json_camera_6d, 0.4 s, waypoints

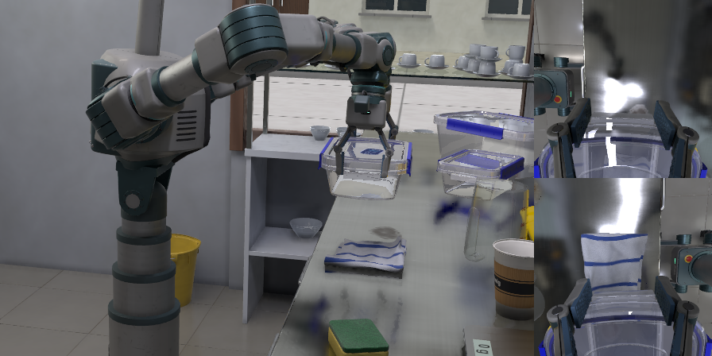R 178 -12 1471, -8 100 2, -98 -8 18, 70. L 233 -74 1735, 2 89 45, 98 7 -18, 70. Base. Camera 501, 3 -97 -24
{"right": {"position": [0.178, -0.012, 1.471], "rotation": [-0.185, 0.006, -0.983, -0.980, -0.079, 0.184], "gripper": 0.070}, "left": {"position": [0.233, -0.074, 1.735], "rotation": [0.195, -0.448, 0.873, 0.981, 0.073, -0.182], "gripper": 0.070}, "base": [0.000, 0.000, 0.000]}

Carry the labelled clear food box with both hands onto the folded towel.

{"right": {"position": [0.179, -0.013, 1.472], "rotation": [-0.185, 0.011, -0.983, -0.980, -0.077, 0.184], "gripper": 0.061}, "left": {"position": [0.232, -0.074, 1.731], "rotation": [0.196, -0.446, 0.873, 0.981, 0.074, -0.182], "gripper": 0.061}, "base": [0.003, -0.029, 0.009]}
